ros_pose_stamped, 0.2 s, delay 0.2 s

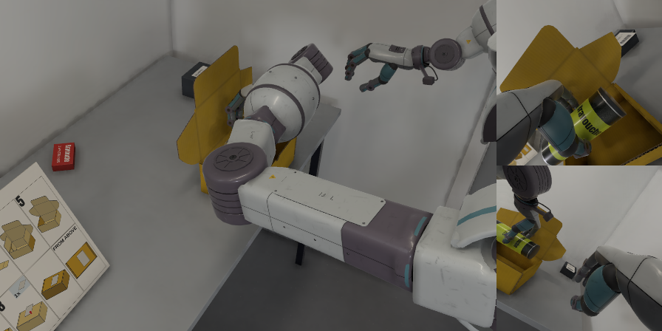R 514 -570 1025, 51 1 -86, 86 2 51, 31, tips 21 32 153, 30 84 155, 6 84 154. L 702 -282 965, 6 22 -97, -100 -2 -7, 65, tips 21 -12 153, 29 -98 155, 5 -98 155. Base. Camera 204 752 1810, 33 -69 -65, -88 -47 4
right_pose: {position: {x: 0.5144, y: -0.5703, z: 1.0254}, orientation: {x: 0.674, y: 0.689, z: 0.188, w: 0.188}}
right_gripper: {position: 0.0314}
right_thumb: {thumb_x: 0.0211, thumb_y: 0.0321, thumb_z: 0.1531}
right_index: {index_x: 0.0299, index_y: 0.0835, index_z: 0.1549}
right_middle: {middle_x: 0.0055, middle_y: 0.0842, middle_z: 0.1544}
left_pose: {position: {x: 0.7016, y: -0.2816, z: 0.9655}, orientation: {x: -0.711, y: 0.694, z: 0.056, w: 0.100}}
left_gripper: {position: 0.0650}
left_thumb: {thumb_x: 0.0214, thumb_y: -0.0125, thumb_z: 0.1534}
left_index: {index_x: 0.0292, index_y: -0.0980, index_z: 0.1547}
left_middle: {middle_x: 0.0053, middle_y: -0.0977, middle_z: 0.1548}
base: {forward: 0.0000, left: 0.0000, turn_left: 0.000}

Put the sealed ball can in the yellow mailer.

right_pose: {position: {x: 0.5140, y: -0.5701, z: 1.0250}, orientation: {x: 0.674, y: 0.689, z: 0.189, w: 0.188}}
right_gripper: {position: 0.0312}
right_thumb: {thumb_x: 0.0214, thumb_y: 0.0329, thumb_z: 0.1529}
right_middle: {middle_x: 0.0055, middle_y: 0.0837, middle_z: 0.1545}
left_pose: {position: {x: 0.7031, y: -0.2897, z: 0.9640}, orientation: {x: -0.710, y: 0.696, z: 0.054, w: 0.098}}
left_gripper: {position: 0.0505}
left_thumb: {thumb_x: 0.0235, thumb_y: -0.0453, thumb_z: 0.1484}
left_index: {index_x: 0.0290, index_y: -0.0776, index_z: 0.1516}
left_middle: {middle_x: 0.0058, middle_y: -0.0866, middle_z: 0.1525}
base: {forward: -0.0002, left: 0.0001, turn_left: 0.000}
